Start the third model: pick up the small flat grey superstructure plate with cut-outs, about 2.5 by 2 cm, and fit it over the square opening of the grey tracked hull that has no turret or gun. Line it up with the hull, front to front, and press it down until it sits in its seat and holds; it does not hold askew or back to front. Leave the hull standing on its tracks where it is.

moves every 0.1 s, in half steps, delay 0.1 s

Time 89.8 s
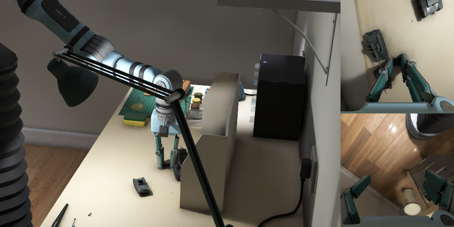C524 R336673478500600500582500558120e308633529 L500693596500600500401500512020e450627628

hold
L500500502500500500494
L500498502
L500488500
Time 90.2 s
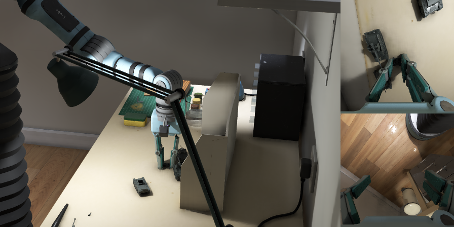C524 R336673478500600500582500558120e308633529 L500693596500600500401500512020e450627629

L500474500
L498456502
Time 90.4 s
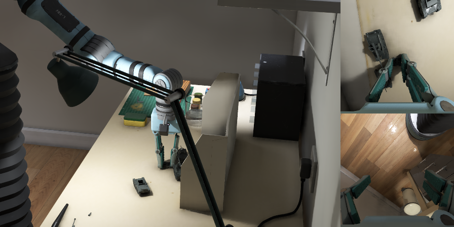C524 R336673478500600500582500558120e308633529 L500691596501600500401500512020e450627629

L498446502
L500460500
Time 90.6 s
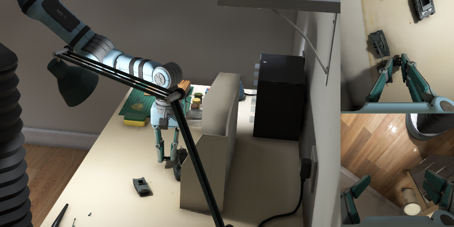C524 R336673478500600500582500558120e308633529 L500684596501600500401501512020e451627632

hold
L500498500
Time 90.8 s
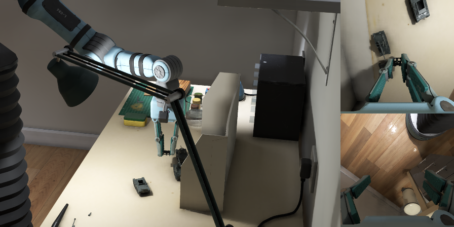C524 R336672478500600500582500558120e308633529 L500682596501600500401500512020e451626632

hold
hold
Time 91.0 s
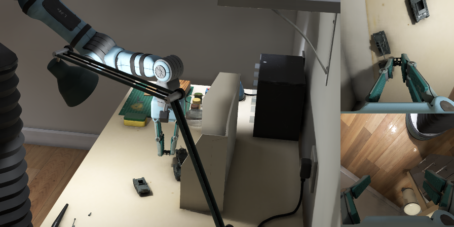C524 R336673478500600500582500558120e308633529 L500682596500600500401500512020e451626631

L488494480498488500500
L475490456498476500500
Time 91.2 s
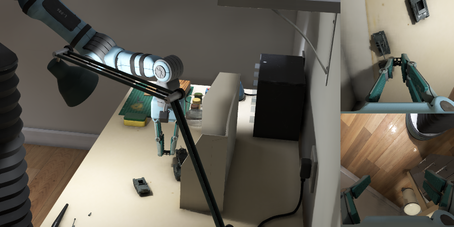C524 R336673478500600500582500558120e308633529 L500682596500600500401500511020e451626631

L463490437500466500500
L453492423500458502500
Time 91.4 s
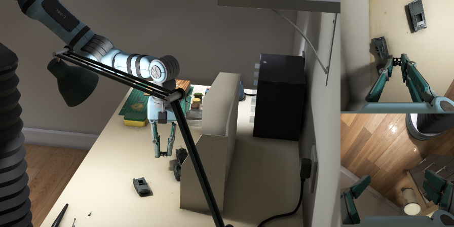C524 R336672478500600500582500558120e308633529 L497681590500600500400500501020e450627629

L450496417500458500500
L453500419500462500500
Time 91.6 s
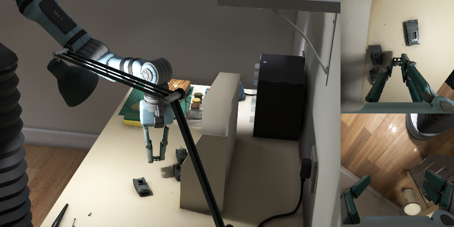C524 R336673478500600500582500558120e308633529 L491680580500600500402500481020e446629620

L459504431500470500500
L467508447498480500500
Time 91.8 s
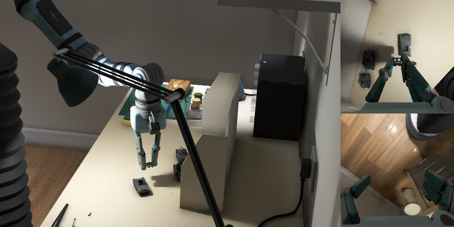C524 R336673478500600500582500558120e308633529 L487681573500600501404500472020e444629616

L481506470498492500500
hold
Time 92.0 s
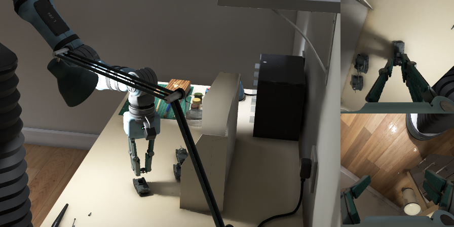C524 R336673478500600500582500558120e308633529 L484682568500600500406501466020e441629611

hold
hold
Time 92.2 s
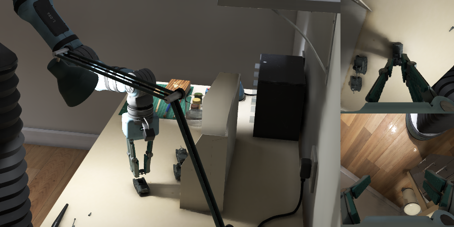C524 R336673478500600500582500558120e308633529 L484682568500600500406500466020e441629611

hold
L500510498
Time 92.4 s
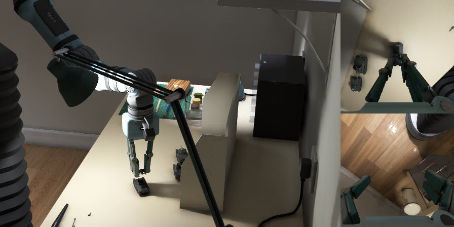C524 R336672478500600500582500558120e308633529 L484682568500600500406500466020e441629611

L498520498
L498522498
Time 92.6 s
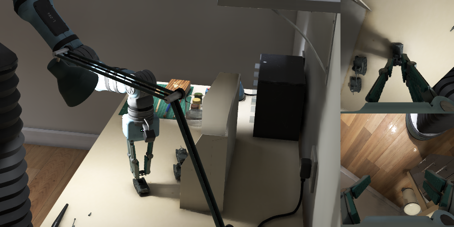C524 R336673478500600500582500558120e308633529 L484683568500600500406500466020e441628610

L500520500
L502516500
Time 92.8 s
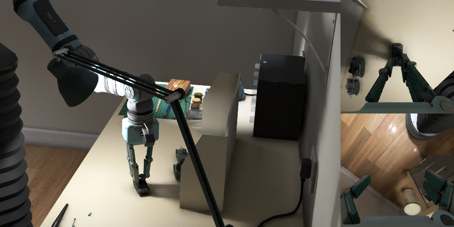C524 R336673478500600500582500558120e308633529 L484686568500600500406500466020e441629610

L500512500
L500508500
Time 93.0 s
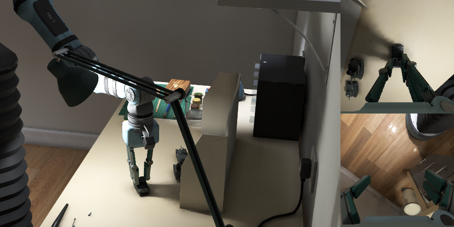C524 R336673478500600500582500558120e308633529 L484687568500600500406500466020e441629610

L500506500
hold
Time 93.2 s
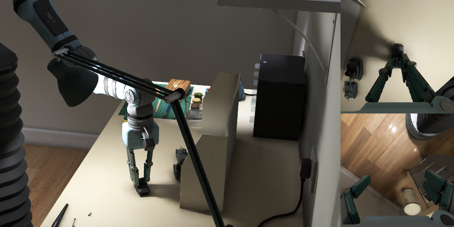C524 R336673478500600500582500558120e308633529 L484688568500600500406500466020e441629610

hold
L500500502
hold
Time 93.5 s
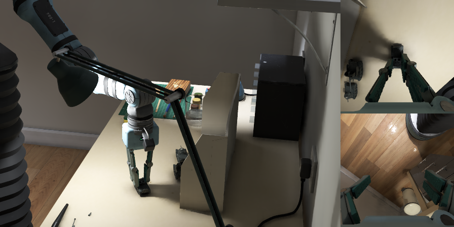C524 R336673478500600500582500558120e308633529 L484688567500600500406500466020e441629610

L500500500500500500514
L500500500500500500507
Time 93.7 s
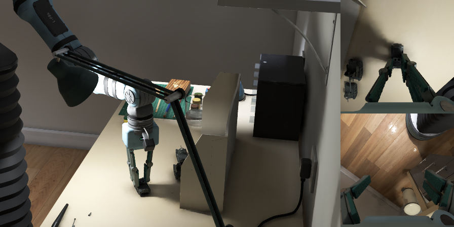C524 R336673478500600500582500558120e308633529 L484688568500600500406500466020e441629610

hold
hold
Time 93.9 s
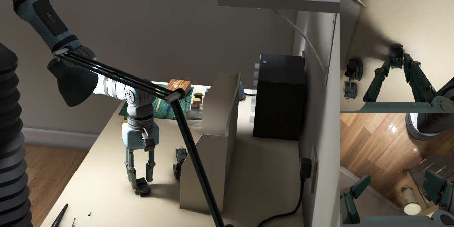C524 R336673478500600500582500558120e308633529 L484688568500600500406500466031e441629610

hold
hold
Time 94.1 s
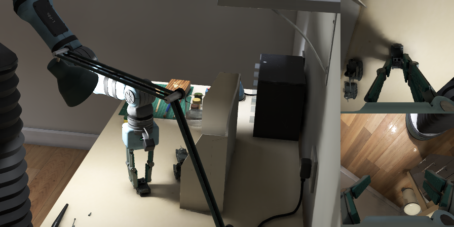C524 R336673478500600500582500558120e308633529 L484688568500600500406500466027e441629610

L500498500
L500492500
L500486500
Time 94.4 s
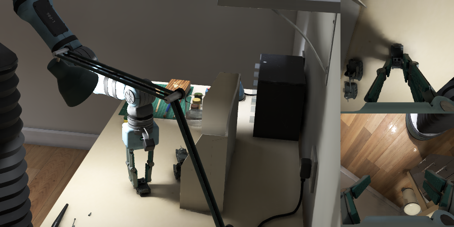C524 R336673478500600500582500558120e308633529 L484688568500600500406500466027e441629610

L500490502
hold
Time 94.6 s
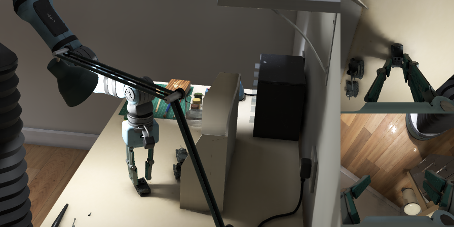C524 R336673478500600500582500558120e308633529 L484686568500600500406500466027e441629610

hold
L500500500500500500473
hold
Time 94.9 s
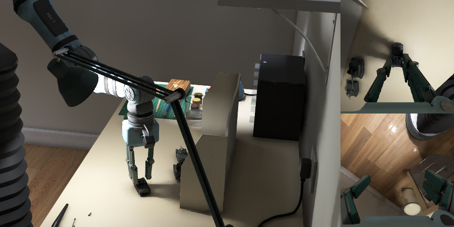C524 R336673478500600500582500558120e308633529 L484686568500600500406500466027e441629610

hold
hold
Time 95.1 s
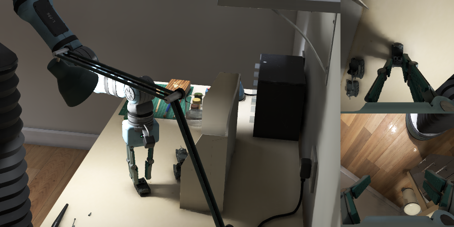C524 R336673478500600500582500558120e308633529 L484686568500600500406500466019e441629610

hold
hold
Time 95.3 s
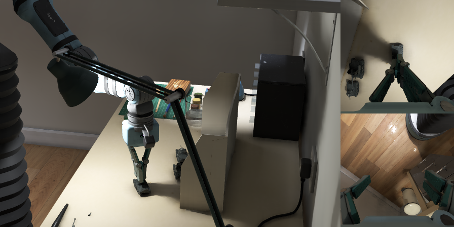C524 R336673478500600500582500558120e308633529 L484686568500600500406500466000e441629610

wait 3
L500504498
L500510498
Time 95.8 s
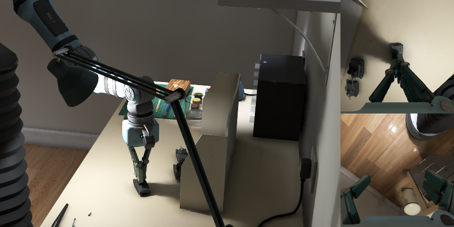C524 R336673478500600500582500558120e308633529 L484687568500600500406500466000e441629610

L500512498
L500510500
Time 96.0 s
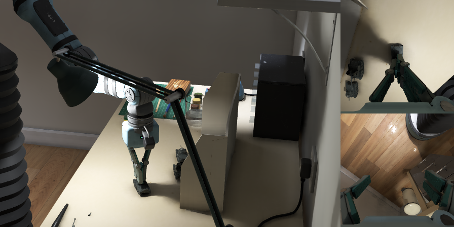C524 R336673478500600500582500558120e308633529 L484688567500600500406500466000e441629610

L500512500
L500514500
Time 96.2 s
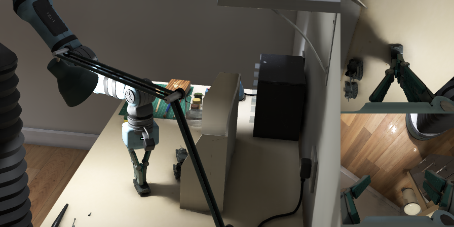C524 R336672478500600500582500558120e308633529 L484688567501600500406500466000e441629610

hold
hold
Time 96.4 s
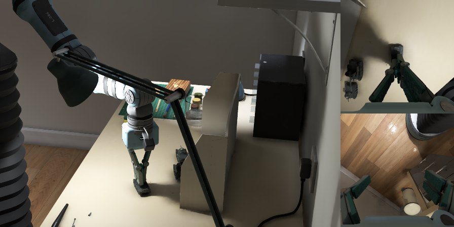C524 R336672479500600500582500558120e308633529 L484688567501600500406501466000e441628609

hold
L500500500
L500484502500500502540
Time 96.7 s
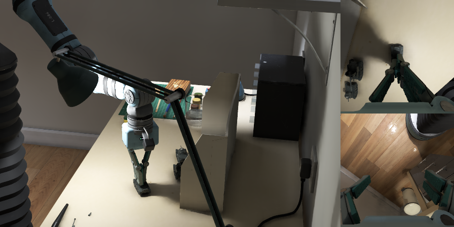C524 R336673478500600500582500558120e308633529 L484688567501600500406501466000e441629610

L502462504500500502540
L502448508500500500540
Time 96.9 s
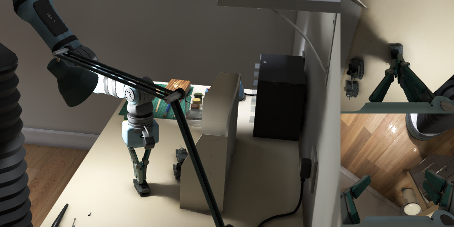C524 R336673478500600500582500558120e308633529 L484685568500600500406500466011e441629610

L502446514500500500540
L502456516
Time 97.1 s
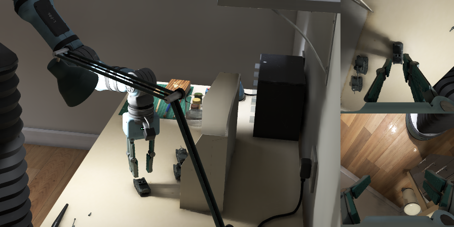C524 R336673478500600500582500558120e308633529 L484679569501600499406501466042e442629612

L502474512
hold
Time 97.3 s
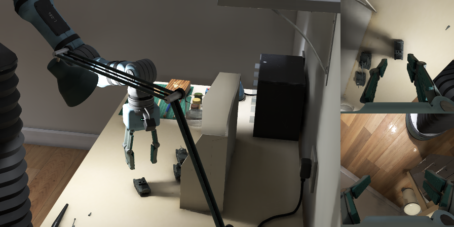C524 R336672478500600500582500558120e308633529 L484676570501600499406501466051e443629613

hold
hold
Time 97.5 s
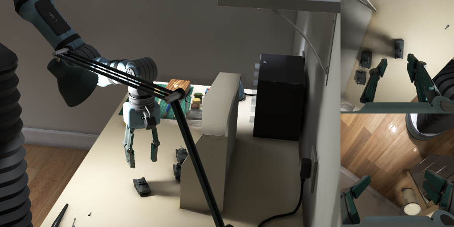C524 R336672478500600500582500558120e308633529 L484675570501600500406500466051e443629613

hold
hold
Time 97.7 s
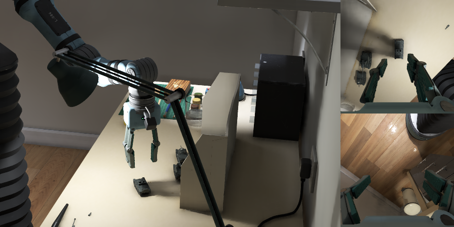C524 R336673478500600500582500558120e308633529 L484676570500600500406500466051e443628613

hold
hold
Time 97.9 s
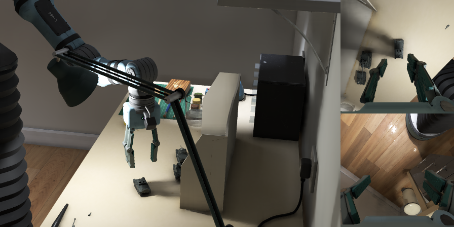C524 R336673478500600500582500558120e308633529 L484675570500600500406500466051e443628613

hold
hold
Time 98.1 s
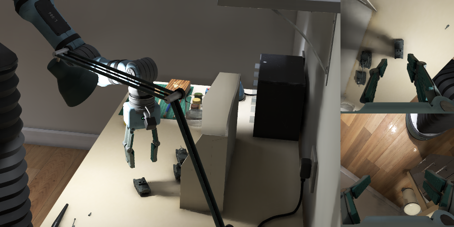C524 R336673478500600500582500558120e308633529 L484675570500600500406500466051e443628613

hold
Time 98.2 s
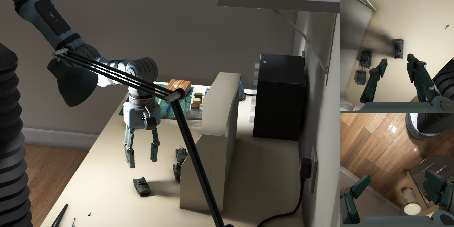C524 R336673478500600500582500558120e308633529 L484675570500600500406500466051e443628613

hold
hold
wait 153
done
